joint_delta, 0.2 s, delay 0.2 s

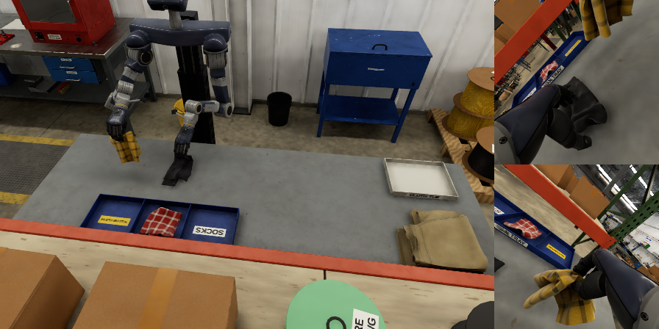R joints 34 48 -56 108 13 -84 36, 572 -153 211, 31 0 -95, 95 -1 31, 1, tips 14 43 122, 22 58 125, 5 59 124, -13 55 122, -27 56 109. L joints 17 10 -36 112 3 -79 5, 466 90 61, 7 -2 -100, -96 27 -7, 80, tips 15 1 124, 21 -94 125, 4 -94 126, -13 -94 122, -27 -94 107. Torso joints 591. Base. Camera 1651 621 1183, -71 -12 -70, -15 99 -2

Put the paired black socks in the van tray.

R500500500500500500500499t503515494i499489496m500496499r500501500l500500500 L495497497495491507510499t500500500i500500500m500500500r500500500l500499500 B500500500
